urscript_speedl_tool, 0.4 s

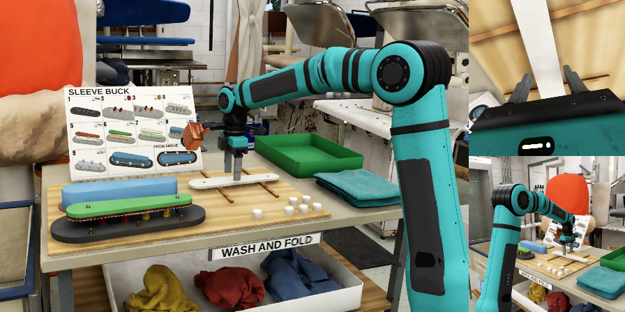R 12 441 1296, 0 100 0, 37 0 -93, 64. Base. Camera 490, 1 29 96, 100 -4 0

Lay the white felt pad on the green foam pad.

speedl(in_tool([0.000, 0.000, 0.029, 0.00, 0.00, 0.00]), a=5)
rq_move(106)
set_base([0.000, 0.000, 0.000])
